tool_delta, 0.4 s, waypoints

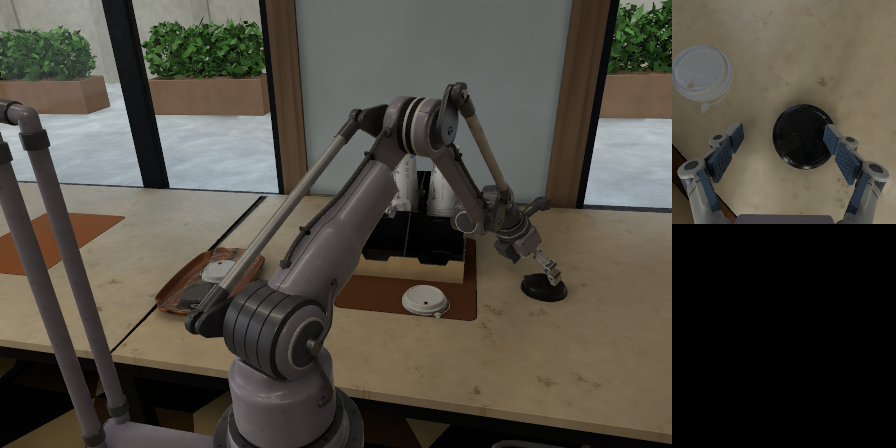R 403 559 924, 50 83 25, 46 -1 -89, 98. Camera 593, -2 42 91, 100 5 0

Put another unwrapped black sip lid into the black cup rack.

R512521462497499507501
